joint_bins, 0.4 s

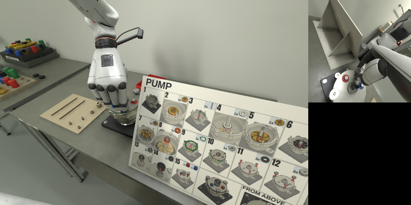R joints -4 27 100 -44 108 133, 487 -27 1000, 0 -1 -100, -94 -33 0, 9, tips 22 46 177, 22 88 178, 9 64 89, -14 61 80, -32 59 72. Torso joints 586. Camera 136 -216 1321, 76 17 -63, 18 -98 -5

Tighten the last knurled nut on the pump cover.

150 134 118 166 137 181 0 128 128 128 128 128 128 128 128 128 128 128 128 128 128 128 128
